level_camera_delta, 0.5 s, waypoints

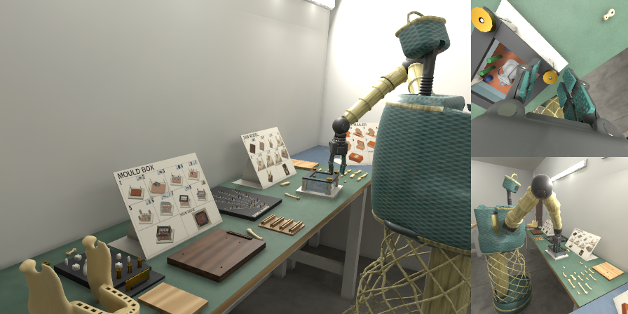R 551 519 2061, 0 100 0, 100 0 1, 44. Base. Camera 1487, 1 22 97, 100 -4 0

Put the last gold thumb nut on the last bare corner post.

R501474501500499500500 B500500500
